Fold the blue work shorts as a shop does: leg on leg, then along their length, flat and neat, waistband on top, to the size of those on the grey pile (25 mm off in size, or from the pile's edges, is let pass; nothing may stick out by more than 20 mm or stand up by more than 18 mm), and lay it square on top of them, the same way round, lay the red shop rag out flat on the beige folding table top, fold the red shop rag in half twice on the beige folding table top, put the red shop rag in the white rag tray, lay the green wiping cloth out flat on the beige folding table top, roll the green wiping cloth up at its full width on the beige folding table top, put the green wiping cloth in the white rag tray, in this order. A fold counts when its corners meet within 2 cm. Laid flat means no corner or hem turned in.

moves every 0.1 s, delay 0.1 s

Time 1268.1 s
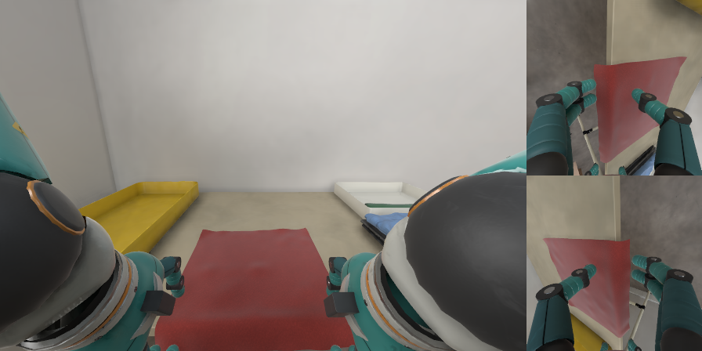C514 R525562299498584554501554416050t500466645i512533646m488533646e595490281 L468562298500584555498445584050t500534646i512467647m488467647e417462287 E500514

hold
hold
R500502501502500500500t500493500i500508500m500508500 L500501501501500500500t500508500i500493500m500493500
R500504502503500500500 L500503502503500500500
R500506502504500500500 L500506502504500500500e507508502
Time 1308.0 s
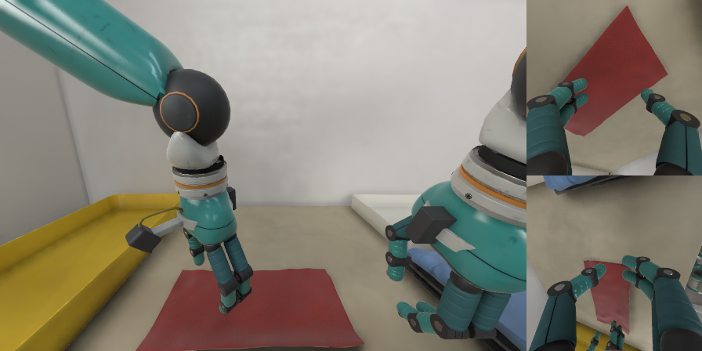C514 R545547296499593537500537407022t500480645i512519647m488519646e615467270 L484554310498599515428489568085t500551646i512450647m488450647e423454288 E500514

R510493497 L512502505497483498500t500519500i500485500m500485500
R510494497499500500500 L512502505497483498500i500489499m500489499
R508495496 L511502504497483498500t500503500
R506495497 L509502503496483498500
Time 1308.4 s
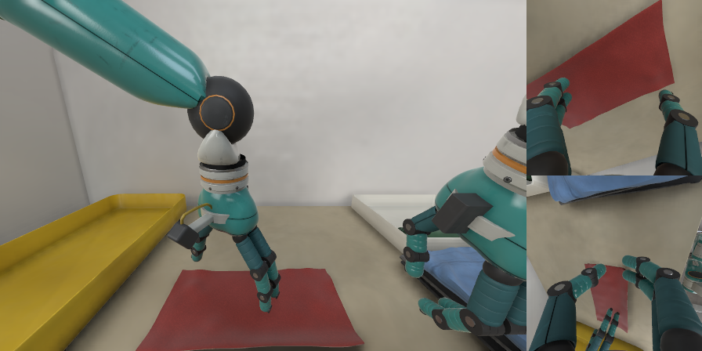C514 R549544295499593536500536407022t500480645i512519647m488519646e619464266 L489555312498600509412494547126t500574646i512428647m488428647e428457290 E500514

R506496498 L508502503496483498500
R505497499499500500500 L508503503497483498500
R504498499 L507504502497484498500
R503498500 L506504501497485499500e506503501
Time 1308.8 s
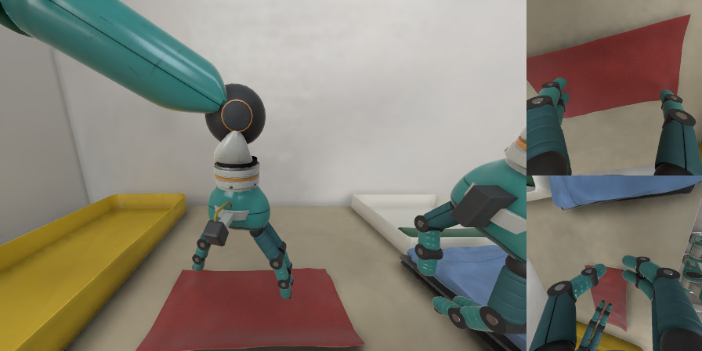C514 R552542294499594535500535406022t500480645i512519647m488519646e621462263 L493556313499600503403498523126t500575646i512426646m488426646e431460291 E500514

L506504501498487499500
R500500500499500500500 L506506500499490499500
L505510499499494499500
L504512500500495500500
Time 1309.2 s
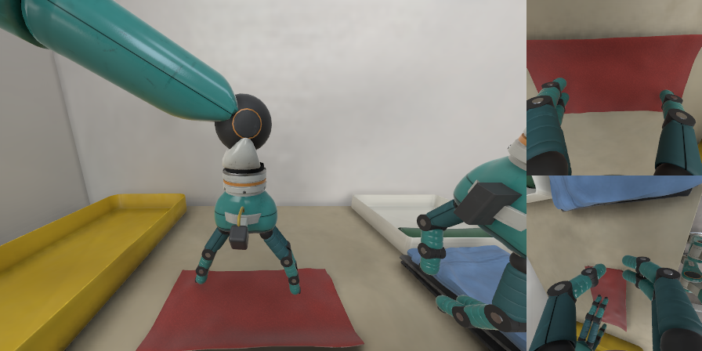C514 R552542294499594534500534406022t500480645i512519647m488519646e622462262 L495558313500600500400500505126t500575646i512426646m488426646e434462292 E500514

L503513500500495500500
L502512500500496500500
L501510500
L501505500501499500500
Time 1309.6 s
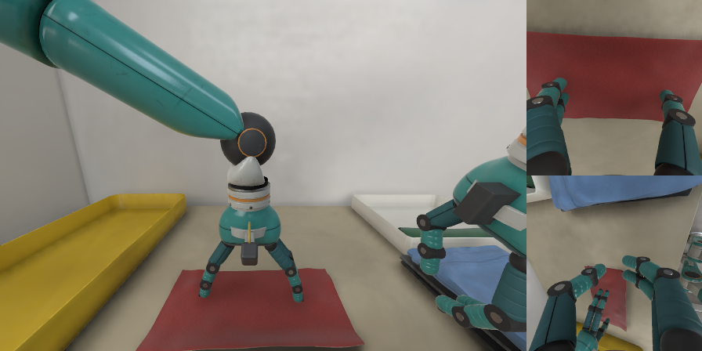C514 R552542294499594534500534406022t500480645i512519647m488519646e622462262 L497564313500600500400500499126t500575646i512426646m488426646e436466292 E500514

hold
L500500500500500500500
hold
hold
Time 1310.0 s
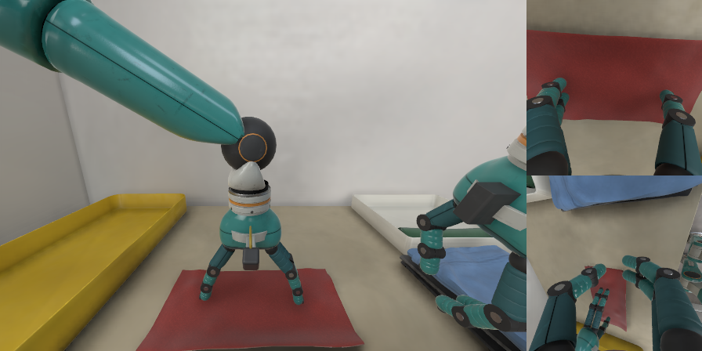C514 R552542294499594534500534406022t500480645i512519647m488519646e622462262 L497565313500600500400500498126t500575646i512426646m488426646e436467292 E500514

L501501500
L501502500
L500503500
L499504500500500499500
L500504500
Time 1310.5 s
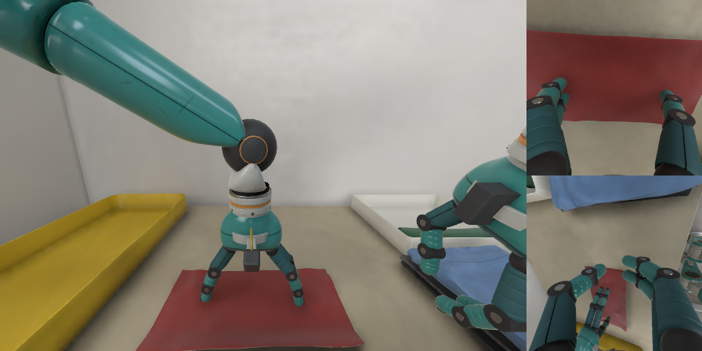C514 R552542294499594534500534406022t500480645i512519647m488519646e622462262 L497565313500600500400500498126t500575646i512426646m488426646e437468292 E500514

L500504500
L500504500
L500503501
L500503501
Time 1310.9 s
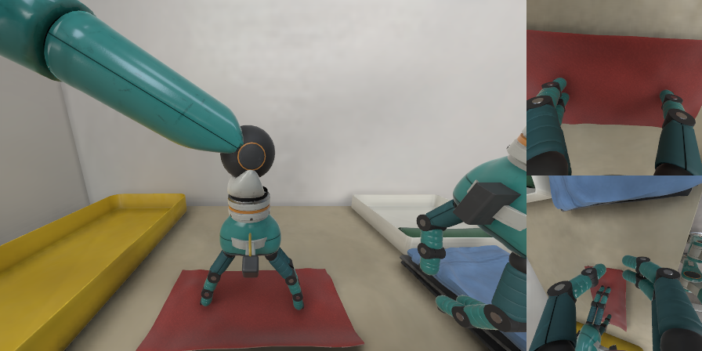C514 R552542294499594534500534406022t500480645i512519647m488519646e622462262 L497567313501600500400501498126t500575646i512426646m488426646e436469292 E500514

hold
L500502499
hold
hold
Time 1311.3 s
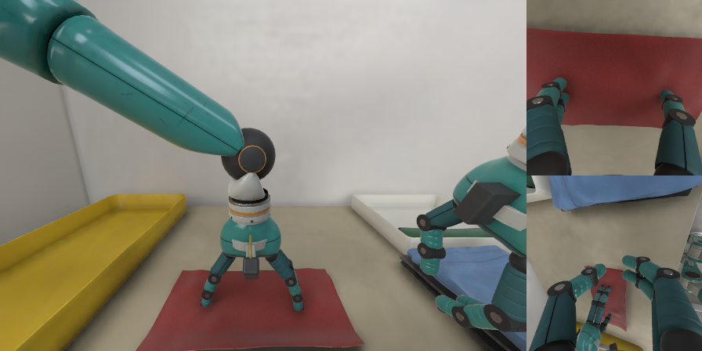C514 R552542294499594534500534406022t500480645i512519647m488519646e622462262 L497568313501600500400501498126t500576645i512426646m488426646e437470292 E500514

hold
Lt500499500
hold
hold
Lt500498501
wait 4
L500502500500501499500
L500502500500503499500t500498501
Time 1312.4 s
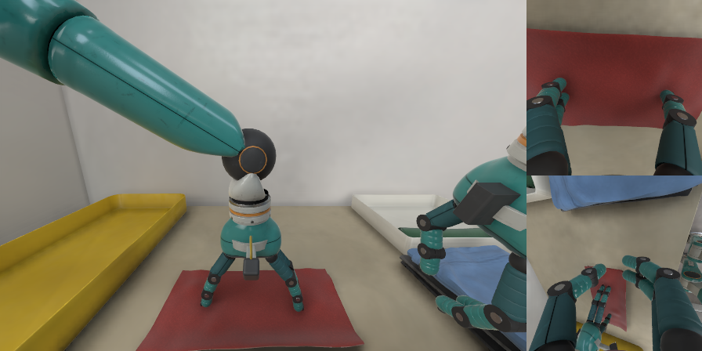C514 R552542294499594534500534406022t500480645i512519647m488519646e622462262 L497568313500600500400500498126t500576645i512426646m488426646e437470292 E500514

L499501500500505499500
L499501500500508499500
L500502500500509499500
L500502499500510499500
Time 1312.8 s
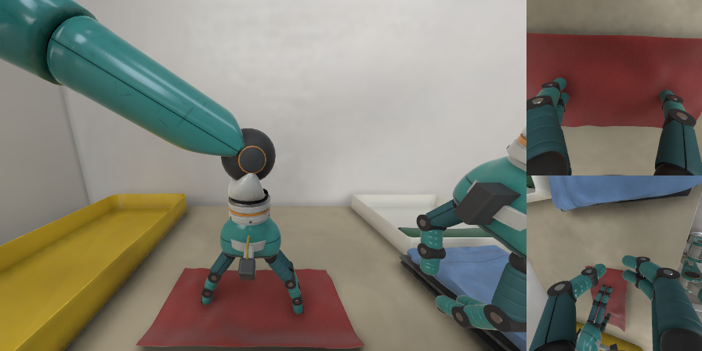C514 R552542294499594534500534406022t500480645i512519647m488519646e622462262 L497568313501600500400501506126t500575645i512426646m488426646e437470292 E500514

L500502499500511499500t500497501
L501501499499512499500
L501501499499512499500
L501502499500511499500
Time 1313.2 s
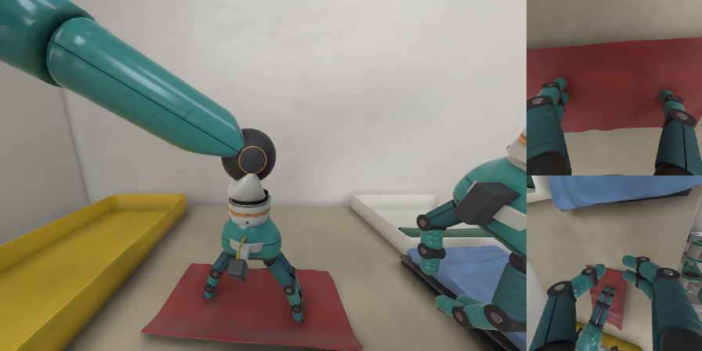C514 R552542294499594534500534406022t500480645i512519647m488519646e622462262 L497568313501600500402501522126t500575645i512426646m488426646e436470292 E500514

L501502499500511499500
L501502499500511499500
L501501499500511499500
L501501498500512499500
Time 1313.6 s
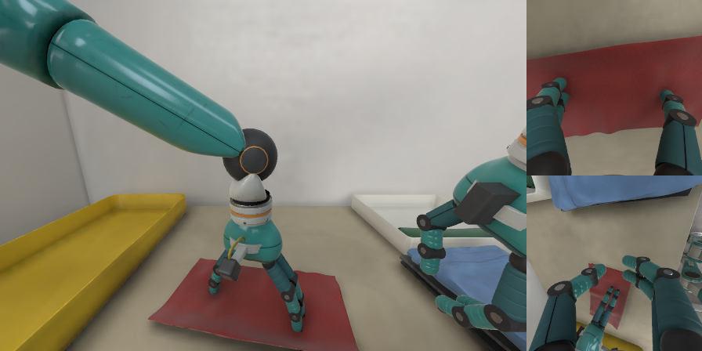C514 R552542294499594534500534406022t500480645i512519647m488519646e622462262 L497568312500600500407500537126t500575645i512426646m488426646e436471292 E500514

L501501498500512499500
L502501498499511499500
L502502498499511499500
L502502497500511499500
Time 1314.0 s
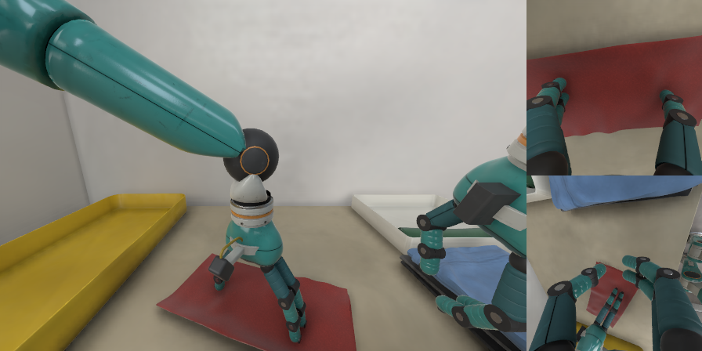C514 R552542294499594534500534406022t500480645i512519647m488519646e622462262 L498568311501600500415501552126t500575645i512426646m488426646e436471292 E500514

L502501497500511499500
R500500500 L502501497499511499500
L502502497499509500500
L502502498499507500500
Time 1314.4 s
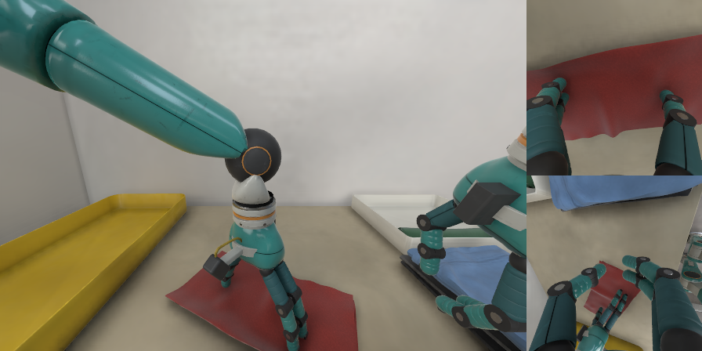C514 R552542294499594534500534406022t500480645i512519647m488519646e622462262 L499568310501600500424501565126t500575645i512426646m488426646e436472292 E500514

L501501499
L500501499500502499500
hold
hold
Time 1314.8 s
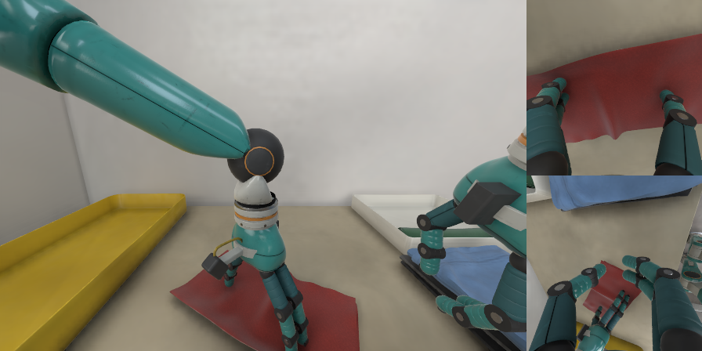C514 R552542294499594534500534406022t500480645i512519647m488519646e622462262 L499568310500600500428500570126t500575645i512426646m488426646e437472292 E500514

hold
L500502500
L500502500500501500500
L500503499500502501500t500498502
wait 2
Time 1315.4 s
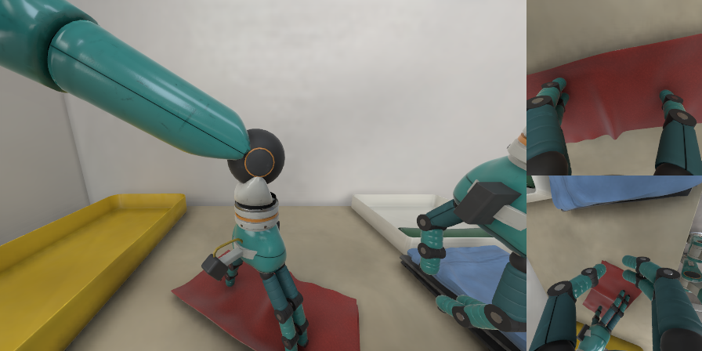C514 R552542294499594534500534406022t500480645i512519647m488519646e622462262 L499568310500600501430500571126t500575646i512426646m488426646e437472292 E500514

Li500501501
L499503500500502499500
L499503500500505499500t500498500m500501501
L499503499499507500500
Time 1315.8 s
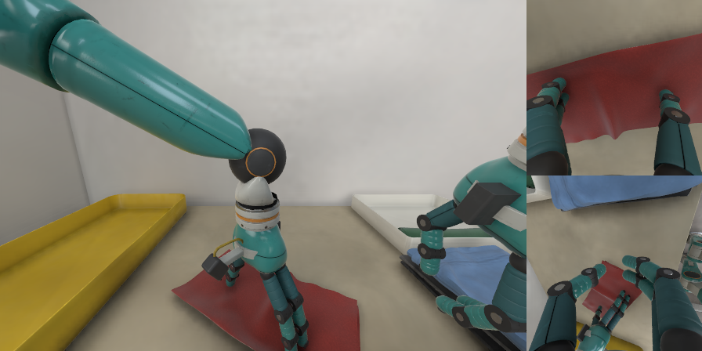C514 R552542294499594534500534406022t500480645i512519647m488519646e622462262 L499568310500600501430499572126t500575646i512425646m488426646e437472292 E500514

L499503499499509500500t500498500m500501501
L499503498500510500500t500498500
L499503498500510500500i500502501
L499503498500510500500
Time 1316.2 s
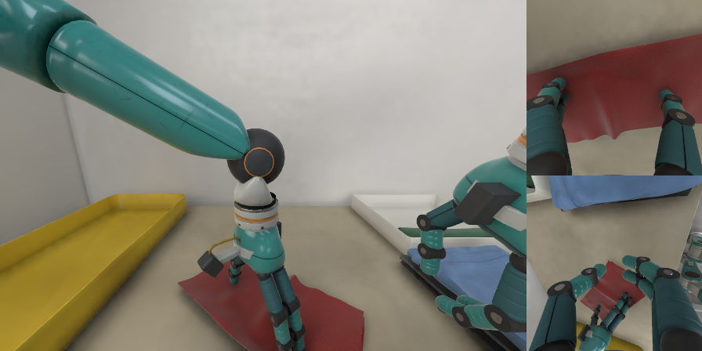C514 R552542294499594534500534406022t500480645i512519647m488519646e622462262 L499568309500600501440500580126t500575646i512425646m488425647e437472292 E500514

L498503497500510500500t500499500i500503501
L498503496500510500500
L498503496500510500500m500502500
L498503496500510500500
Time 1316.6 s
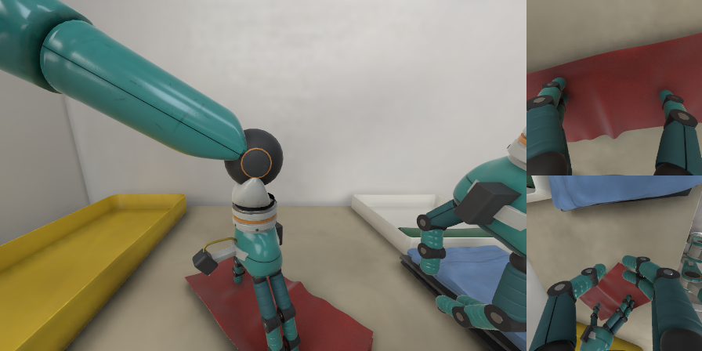C514 R552542294499594534500534406022t500480645i512519647m488519646e622462262 L499568308501600500452500587126t500575645i512425646m488425647e436472292 E500514

L498503496500510501500
L498503496500510501500t500499501i500502501
L498503495500510500500m500501501
L498503495500509500500
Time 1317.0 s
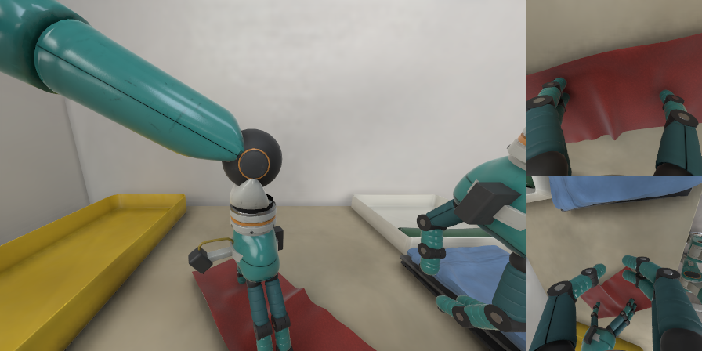C514 R552542294499594534500534406022t500480645i512519647m488519646e622462262 L498568307501600500465500593126t500575645i512426647m488426646e435472292 E500514

L498503496500507500500
L499504497500505500500
L499504498
hold
